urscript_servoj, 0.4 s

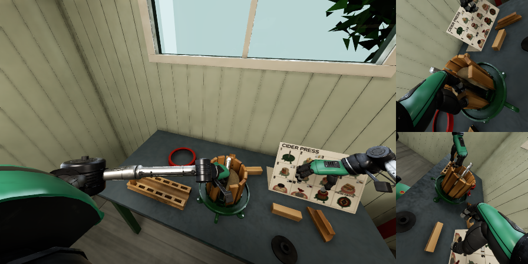R joints 55 32 -40 46 86 -84 -83, 563 -266 271, 0 0 -100, 13 99 0, 65, tips 15 6 124, 21 87 126, 4 87 126, -13 87 122, -27 89 109. L joints 42 45 -70 113 22 -63 41, 441 92 233, 9 14 -99, -88 47 -2, 9, tips 15 -34 124, 23 -57 125, 7 -57 126, -10 -43 56, -22 -42 51. Torso joints 435. Base. Camera 82 35 771, 75 32 -58, 39 -92 0
servoj([0.9650, 0.5526, -0.6905, 0.8092, 1.4941, -1.4605, -1.4557]) # right
rq_move(81) # right
set_thumb([0.015, 0.006, 0.124]) # right
set_index([0.021, 0.087, 0.126]) # right
set_middle([0.004, 0.087, 0.126]) # right
set_ring([-0.013, 0.087, 0.122]) # right
set_little([-0.027, 0.089, 0.109]) # right
servoj([0.7289, 0.7856, -1.2276, 1.9789, 0.3861, -1.0953, 0.7110]) # left
rq_move(232) # left
set_thumb([0.015, -0.034, 0.124]) # left
set_index([0.023, -0.057, 0.125]) # left
set_middle([0.007, -0.057, 0.126]) # left
set_ring([-0.010, -0.043, 0.056]) # left
set_little([-0.022, -0.042, 0.051]) # left
set_torso([0.435])
set_base([0.000, 0.000, 0.0000])

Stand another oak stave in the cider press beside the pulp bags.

servoj([0.9647, 0.5530, -0.6905, 0.8103, 1.4941, -1.4605, -1.4551]) # right
rq_move(83) # right
set_thumb([0.015, 0.006, 0.125]) # right
set_ring([-0.013, 0.088, 0.122]) # right
set_little([-0.027, 0.088, 0.109]) # right
servoj([0.7213, 0.8276, -1.2026, 1.9575, 0.4699, -1.0110, 0.6831]) # left
rq_move(255) # left
set_thumb([0.016, -0.055, 0.117]) # left
set_index([0.022, -0.046, 0.121]) # left
set_middle([0.005, -0.047, 0.120]) # left
set_little([-0.021, -0.041, 0.051]) # left
set_base([0.000, 0.000, -0.0001])
